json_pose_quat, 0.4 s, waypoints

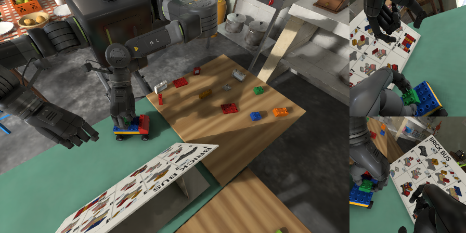R 438 -317 162, 0 0 -100, 83 56 0, 35, tips 15 12 112, 15 81 113, 6 43 74, -10 40 66, -22 39 60. L 406 -190 86, 0 0 -100, -81 59 0, 25, tips 15 -27 124, 23 -67 125, 6 -67 125, -10 -43 56, -22 -42 51. Base. Camera 768 -229 592, -44 32 -84, 59 80 -1
{"right": {"position": [0.438, -0.317, 0.162], "rotation": [0.001, -0.469, -0.883, -0.002], "gripper": 0.035, "thumb": [0.015, 0.012, 0.112], "index": [0.015, 0.081, 0.113], "middle": [0.006, 0.043, 0.074], "ring": [-0.010, 0.040, 0.066], "little": [-0.022, 0.039, 0.060]}, "left": {"position": [0.406, -0.190, 0.086], "rotation": [0.001, 0.452, -0.892, -0.002], "gripper": 0.025, "thumb": [0.015, -0.027, 0.124], "index": [0.023, -0.067, 0.125], "middle": [0.006, -0.067, 0.125], "ring": [-0.010, -0.043, 0.056], "little": [-0.022, -0.042, 0.051]}, "base": [0.000, 0.000, 0.000]}

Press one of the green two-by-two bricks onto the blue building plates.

{"right": {"middle": [0.006, 0.044, 0.074], "ring": [-0.010, 0.040, 0.065], "little": [-0.021, 0.039, 0.060]}, "left": {"position": [0.404, -0.189, 0.086], "gripper": 0.010, "thumb": [0.018, -0.064, 0.108], "index": [0.021, -0.045, 0.118], "middle": [0.006, -0.047, 0.116], "ring": [-0.011, -0.042, 0.056]}}
